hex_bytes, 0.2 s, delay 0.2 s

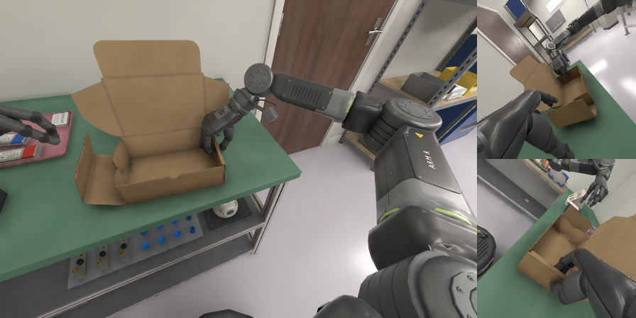R -30 392 403, -5 100 -2, -93 -5 -35, 3, tips 16 39 122, 22 57 124, 6 57 124, -10 43 56, -22 42 51. L -377 282 257, 22 96 15, -79 27 -55, 96, tips 15 9 124, 24 -102 126, 6 -102 125, -10 -40 66, -22 -39 60. Base. Head -32 38. Camera 444, 6 72 69, 100 -9 0

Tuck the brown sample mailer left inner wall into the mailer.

7FF805800800800800FFF8008008008008008008008008008008008008008008007F28CF9EF8887DF7C3010800800800800800800800800800800800800800800800800800800800800
